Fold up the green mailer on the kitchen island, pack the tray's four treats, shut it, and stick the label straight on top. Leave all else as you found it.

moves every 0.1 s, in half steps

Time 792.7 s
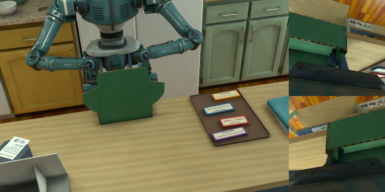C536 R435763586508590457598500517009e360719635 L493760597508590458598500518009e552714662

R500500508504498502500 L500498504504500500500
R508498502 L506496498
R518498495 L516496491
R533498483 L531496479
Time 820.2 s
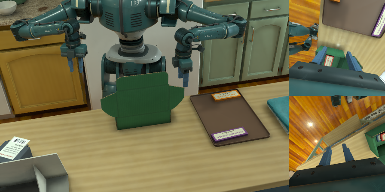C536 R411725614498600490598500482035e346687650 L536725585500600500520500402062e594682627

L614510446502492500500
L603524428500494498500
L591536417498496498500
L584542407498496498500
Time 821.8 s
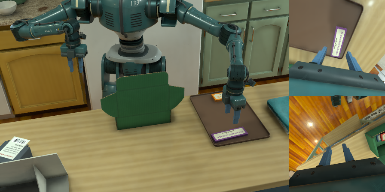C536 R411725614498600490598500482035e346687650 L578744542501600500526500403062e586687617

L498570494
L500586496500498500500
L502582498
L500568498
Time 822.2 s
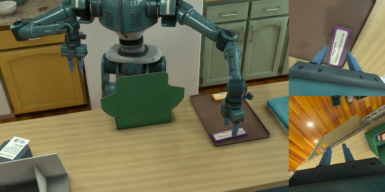C536 R411725614498600490598500482035e346687650 L578759541501600500527500404062e583693615

L498550498
L500526498
hold
hold
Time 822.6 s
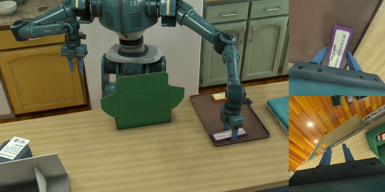C536 R411725614498600490598500482035e346687650 L578766541501600500527500404062e581696615

L500500500500498500494
hold
L500500500500500500494
hold
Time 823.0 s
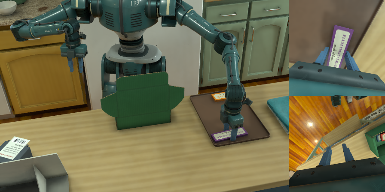C536 R411725614498600490598500482035e346687650 L578766541501600500527500404052e581696615

L500500500500500500494
hold
L500500500500500500494
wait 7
L500496500
L500474500
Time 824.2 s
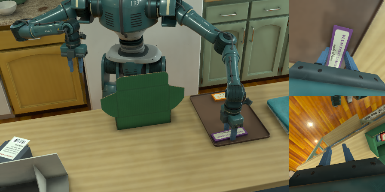C536 R411725614498600490598500482035e346687650 L578766541501600500527500404047e581696615

L502446500
L500422500
L496410500e516462503
L496424502
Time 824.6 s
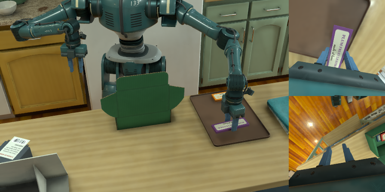C536 R411725614498600490598500482035e346687650 L578751541501600500527500404047e585690616

L500446504
L500474502
L500490500
hold
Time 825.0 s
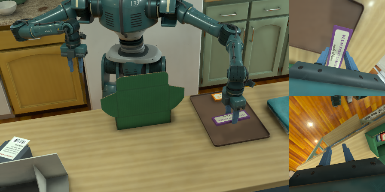C536 R411725614498600490598500482035e346687650 L578744542501600500527500404047e586687616

hold
L489500532
L473500569
L460498601500502500500
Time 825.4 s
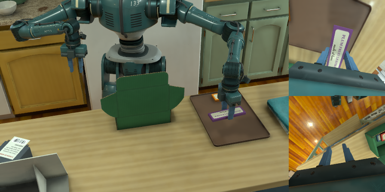C536 R412725614498600490598500482035e346687650 L574744551501600500527499404047e590686622

L449496620
L441492630502504502500
L435488630502504502500
L423488619502506502500
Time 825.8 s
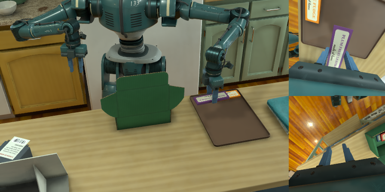C536 R411725614498600490598500482035e346687650 L561742578502600499524499403047e600678639

L408488603502508502500
L389488568502508502500
L372486537502508500500
L366488507502506500500e450564402
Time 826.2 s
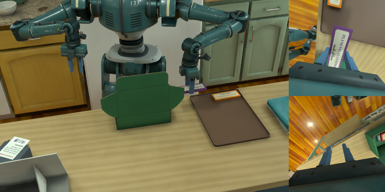C536 R411725614498600490598500482035e346687650 L540739590501600500519499402047e599680637

L360492491500504500500e426566385
L359498483500504500500e406560382
L357502480e392556392
L359502479500502502500
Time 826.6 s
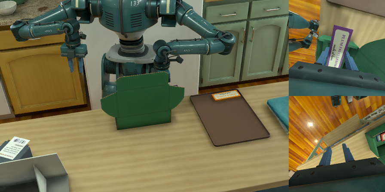C536 R411725614498600490598501482035e346687650 L506739586501600500517500401047e580694612

L369506479
L393532480
L421564481
L461582484
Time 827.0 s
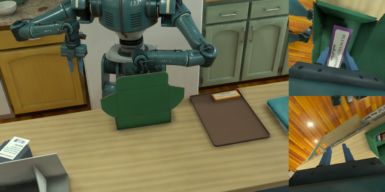C536 R411725614498600490598500482035e346687650 L485748581501600500516500401047e559701600

L488584490
L502570496
L502548502
L502524504
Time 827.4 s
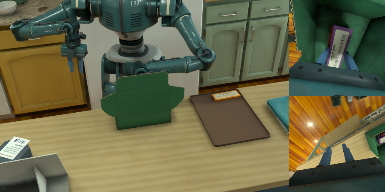C536 R411725614498600490598500482035e346687650 L485761580501600500516500401047e557707602

L500506502
hold
hold
L500500500500500500518
hold
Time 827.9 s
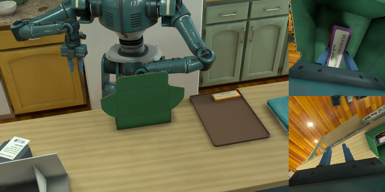C536 R411725614498600490598500482035e346687650 L485761581500600500516500401051e557708603

hold
hold
hold
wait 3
L500482500
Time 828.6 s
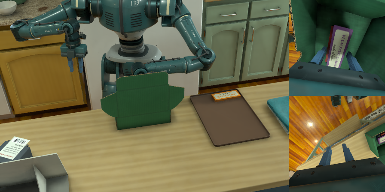C536 R411725614498600490598500482035e346687650 L485761581500600500516500401065e557708603

L500448498
L506418502
L518400509
L549414518
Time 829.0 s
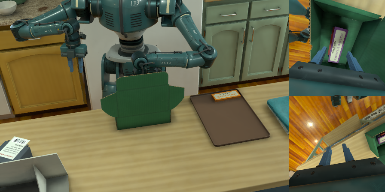C536 R411725614498600490598500482035e346687650 L486748581500600500516500401065e559702600

L593450526e587460533
L623480527
L631494521502498500500
L625504517
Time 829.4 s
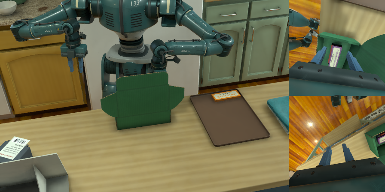C536 R412725614498600490598500482035e346687650 L506738586500600499516499401065e580694612

L622516515500496498500
L624522515500496498500
L625522517500496500500
L625520521
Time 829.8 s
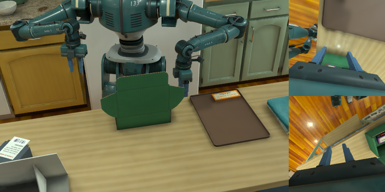C536 R411725614498600490598500482035e346687650 L536742590500600500519500402065e598682634

L625518525500496498500
L625516533
L625510541500498500500
L618502547500498500500e503422590
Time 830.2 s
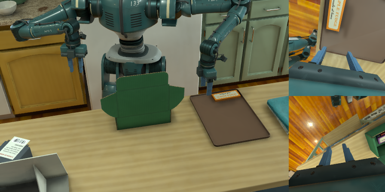C536 R411725614498600490598500482035e346687650 L563746598500600500521500402065e604664656

L612494552e493432582
L596492552500498500500e489446574
L572490547e488458560
L545492532e491474538
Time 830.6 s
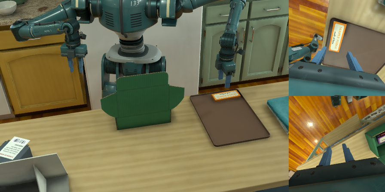C536 R412725614498600490598500482035e346687650 L584744608500600500523499403065e602652672

L519496515e495488516
Le498496500
hold
hold
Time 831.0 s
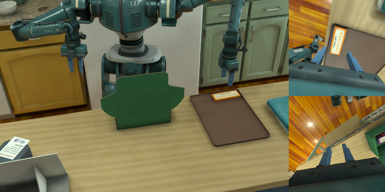C536 R411725614498600490598500482035e346687650 L586744610500600500523500403065e601650674

L500532498
L502564498
L504578498
L506572500
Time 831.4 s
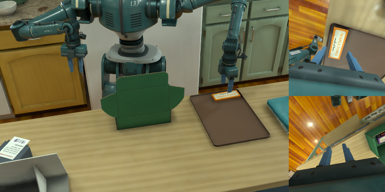C536 R412725614498600490598500482035e346687650 L587755610500600500522500403065e602654668

L504560500
L502546496
L500526496
L500510496
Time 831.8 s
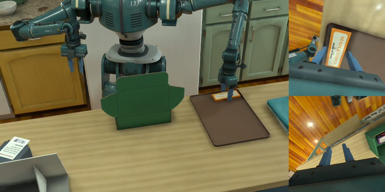C536 R411725614498600490598500482035e346687650 L587765609500600500523500403065e603658663

L502502492
L505500486
L503504486
L502506490
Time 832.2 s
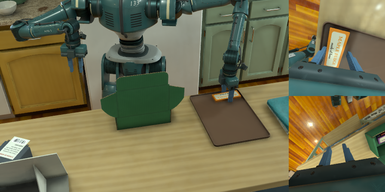C536 R411725614498600490598500482035e346687650 L588765607500600500522500403065e604660661

L502506494
L500506498
hold
hold
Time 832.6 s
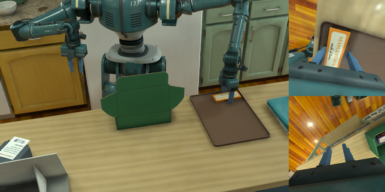C536 R411725614498600490598500482035e346687650 L588766607501600500523500403065e604661660

hold
L500502502500500500494
hold
hold
L500502498500500500494
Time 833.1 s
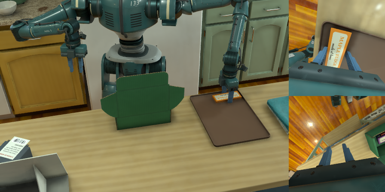C536 R411725614498600490598500482035e346687650 L588766607501600500522500403055e604661660

hold
L500500500500500500494
hold
hold
hold
L500502500500500500494
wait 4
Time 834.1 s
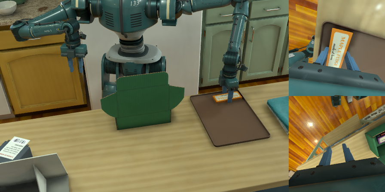C536 R411725614498600490598500482035e346687650 L588766607501600500522500403051e604661660

L502488500
L502464502
L502434502
L500412500
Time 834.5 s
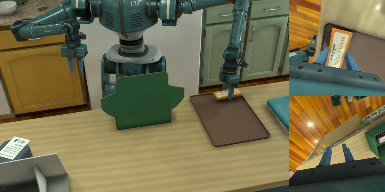C536 R412725614498600490598500482035e346687650 L588759607501600500522500403051e603657664

L502414498e494476546
L502434500e495484534
L500460502
L500484502
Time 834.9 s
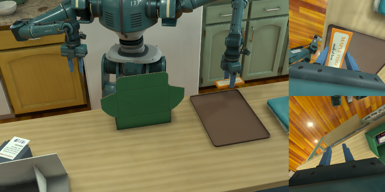C536 R411725614498600490598500482035e346687650 L588745607501600500522500403051e602652671

hold
L500500498
hold
L482492489
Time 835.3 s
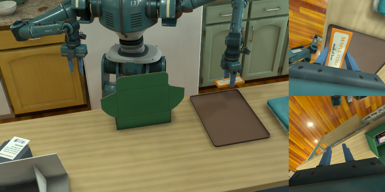C536 R412725614498600490598500482035e346687650 L588744607501600500522500403051e602652671

L453476472
L422464455
L396456442
L380452441500502500500
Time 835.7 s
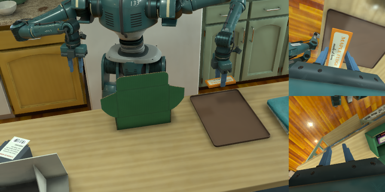C536 R411725614498600490598500482035e346687650 L576738600501600500522500403051e603658663

L372452447
L369462459500504500500
L369476473
L367488481500504502500e452582384
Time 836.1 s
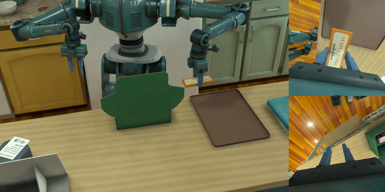C536 R411725614498600490598500482035e346687650 L545729589501600500520500402051e600677640

L362496485500504502500e435574381
L358504489500504500500e415570381
L354514490500504500500e398560386
L358524489e394536400
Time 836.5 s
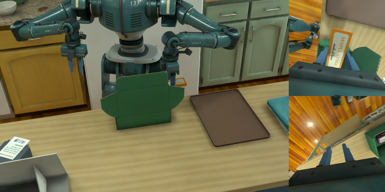C536 R412725614498600490598501482035e346687650 L519729586501600500518500402051e583692614

L366536487500502502500e397526420
L379552483
L399570480
L431584483
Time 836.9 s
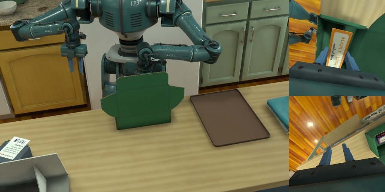C536 R411725614498600490598500482035e346687650 L489740582501600501517500401051e561699600

L466594493
L490586500498502502500
L500564504
L502538502
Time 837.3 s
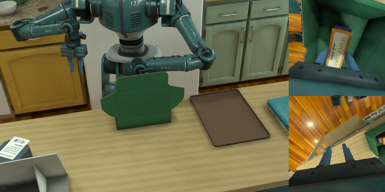C536 R412725614498600490598500482035e346687650 L485757581501600500516500401051e557706602

L504516500
hold
hold
hold
L502510500500500500514
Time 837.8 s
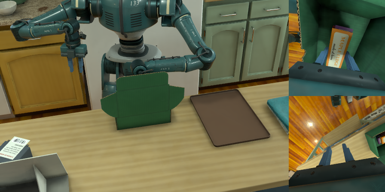C536 R411725614498600490598500482035e346687650 L485758581501600500516499401051e557706602

L502510500500500500512
hold
L504508500502500500500
hold
hold
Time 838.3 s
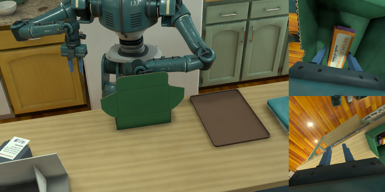C536 R411725614498600490598500482035e346687650 L485759581501600499516499401063e557707602

L504488500
L504452500
L510416506502494500500
L517396517500486502500e518454489
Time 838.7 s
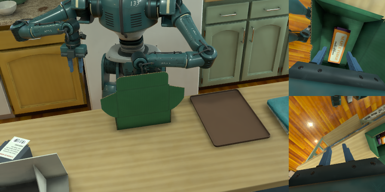C536 R411725614498600490598500482035e346687650 L486749582501600500518499402063e558703601

L525408523498470502500e532444491
L531442525498450504500e538460503
L531468527498434504500e538482513
L527478523498430504500
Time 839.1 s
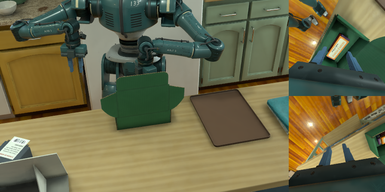C536 R411725614498600490598500482035e346687650 L492734588498600497555498417063e566695601

L525480521496430504500
L525480521496430504500e530484513
L529480523496432506500e533472515
L533476523498430506500e531474517
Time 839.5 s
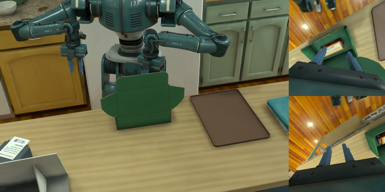C536 R411725614498600490598500482035e346687650 L498730592498600492589499455063e572692604

L533474525498440504500
L533476527498456502500
L527484521498474502500
L514492511
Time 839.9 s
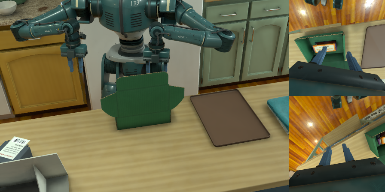C536 R411725614498600490598500482035e346687650 L504725597498599490598500482063e578689609

hold
hold
hold
B498498504
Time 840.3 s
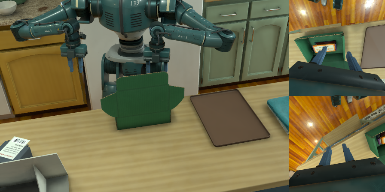C536 R411725614498600490598500482035e346687650 L504725597498599490598500482063e578688609

B493495517
L500500500 B486490534
B479486549
B474482560
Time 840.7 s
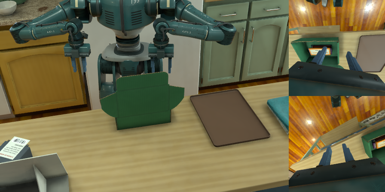C536 R417725615499600490600500494035e347687645 L511725608499599490600500493063e582688625

B472480565
B473480565
B475482561
B480485550
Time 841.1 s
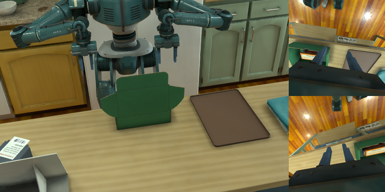C536 R424725619501600490599500513035e351687634 L518725630501599490599500511063e586688660

B486490534
B493495517
hold
hold
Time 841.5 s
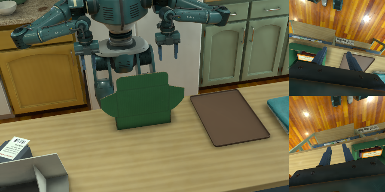C536 R426725619501600490599500517035e353687631 L519725635502599490599500516063e585688671

hold
hold
hold
hold
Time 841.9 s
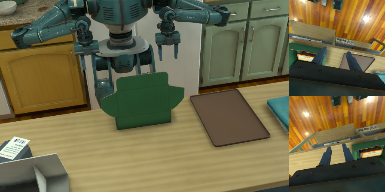C536 R426725619501600490599500517035e353687631 L520725635502599490599500516063e585688671

R503496466500498498500 L511492466500502500472
R509490428498492496500 L521482431
R514482392494476492500 L528476399500506502500
R515476374493458486500 L531472381498514502500
